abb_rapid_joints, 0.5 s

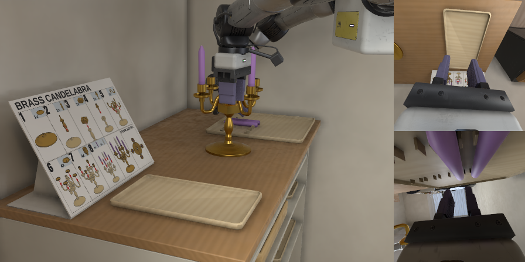R joints 62 61 -112 64 115 -91 14, 320 -527 931, -73 25 -64, -33 -94 0, 27. L joints 94 54 -110 128 81 -76 -132, 400 227 1132, 1 0 -100, 44 90 0, 38. Torso joints 524. Base. Camera 431 1236 1321, 5 -96 -26, -100 -5 1
T_ROB_R: MoveAbsJ [62.4,60.9,-111.5,63.7,115.1,-91.5,13.9], vmax, fine, tool0;
T_ROB_R: g_MoveTo 26.5;
T_ROB_L: MoveAbsJ [94.1,54.2,-109.5,127.8,81.2,-75.6,-131.6], vmax, fine, tool0;
T_ROB_L: g_MoveTo 38.1;
Set_torso [523.9];
Set_base [0.0,0.0,0.0];

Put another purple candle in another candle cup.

T_ROB_R: MoveAbsJ [60.6,59.3,-111.2,61.1,115.2,-90.4,12.4], vmax, fine, tool0;
T_ROB_L: MoveAbsJ [94.1,54.3,-109.5,127.8,81.2,-75.6,-131.6], vmax, fine, tool0;
Set_base [-0.1,0.0,0.0];
